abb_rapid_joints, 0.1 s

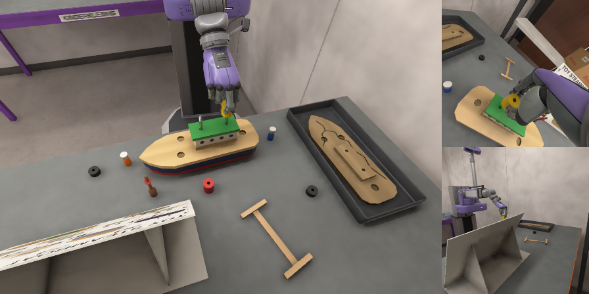R joints 1 89 24 7 -51 -12, 669 16 186, 3 -1 -100, 99 14 3, 22, tips 16 27 122, 24 64 123, 6 64 122, -8 28 65, -17 31 56. Torso joints 709. Base. Camera 1102 -80 574, -61 11 -79, 17 99 1
MoveAbsJ [1.5,89.4,24.2,6.9,-51.2,-12.0], vmax, fine, tool0;
g_MoveTo 22.2;
Set_thumb [15.6,27.0,121.9];
Set_index [23.5,64.0,123.0];
Set_middle [6.1,64.3,122.5];
Set_ring [-8.0,28.5,64.5];
Set_little [-16.9,31.2,56.4];
Set_torso [709.1];
Set_base [0.0,0.0,0.0];

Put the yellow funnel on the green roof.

MoveAbsJ [1.4,88.8,24.4,6.9,-50.5,-12.0], vmax, fine, tool0;
g_MoveTo 7.5;
Set_thumb [18.7,46.7,115.2];
Set_index [21.6,52.2,120.0];
Set_middle [5.5,57.3,119.8];
Set_ring [-8.2,28.6,62.9];
Set_little [-16.3,31.2,57.3];
Set_base [-0.1,0.0,0.0];
